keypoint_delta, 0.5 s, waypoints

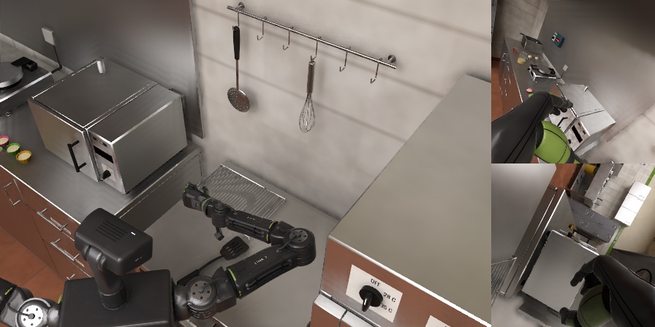R -203 1349 1278, 2 27 96, -100 6 1, 24, tips 15 20 124, 15 74 125, 6 44 75, -10 40 66, -21 39 60. L -724 939 1101, 73 42 54, 59 -1 -81, 96, tips 15 12 123, 21 -106 124, 4 -106 125, -13 -107 122, -28 -104 102. Camera 1561, -1 69 72, 100 2 0

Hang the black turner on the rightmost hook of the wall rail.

R504491469499615431492595447t499500500i500500500m500500500r500501499l501500499 L500500500
